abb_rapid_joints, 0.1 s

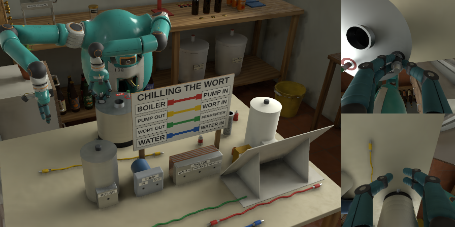R joints 79 99 -79 105 -78 77 18, 391 -454 973, 0 0 -100, -100 -9 0, 21, tips 0 -20 146, 12 19 147, -12 18 146. L joints 107 2 -71 71 -86 92 -10, 344 -196 1000, 0 1 -100, -19 -98 -1, 12, tips 0 14 145, 12 -14 147, -12 -15 147. Torso joints 485. Base. Camera 1815 -510 1877, -76 35 -55, 40 91 2
T_ROB_R: MoveAbsJ [79.2,98.8,-79.0,104.9,-78.3,77.1,17.6], vmax, fine, tool0;
T_ROB_R: g_MoveTo 21.1;
T_ROB_R: Set_thumb [0.0,-19.9,145.5];
T_ROB_R: Set_index [11.5,18.5,147.0];
T_ROB_R: Set_middle [-11.5,18.1,146.2];
T_ROB_L: MoveAbsJ [106.7,2.0,-70.7,71.3,-86.4,92.0,-9.9], vmax, fine, tool0;
T_ROB_L: g_MoveTo 12.2;
T_ROB_L: Set_thumb [0.0,14.5,144.9];
T_ROB_L: Set_index [11.5,-14.5,146.7];
T_ROB_L: Set_middle [-11.5,-15.2,146.9];
Set_torso [484.9];
Set_base [0.0,0.0,0.0];

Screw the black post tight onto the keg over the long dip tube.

T_ROB_R: MoveAbsJ [79.2,98.7,-79.0,104.8,-78.3,77.1,17.5], vmax, fine, tool0;
T_ROB_R: g_MoveTo 21.2;
T_ROB_R: Set_thumb [0.0,-20.1,145.5];
T_ROB_R: Set_index [11.5,18.6,146.9];
T_ROB_R: Set_middle [-11.5,18.2,146.2];
T_ROB_L: MoveAbsJ [106.5,2.1,-70.5,71.9,-86.8,91.9,-37.1], vmax, fine, tool0;
T_ROB_L: g_MoveTo 0.0;
T_ROB_L: Set_thumb [0.0,-0.6,138.1];
T_ROB_L: Set_index [11.5,-2.1,142.1];
T_ROB_L: Set_middle [-11.5,-2.1,141.8];
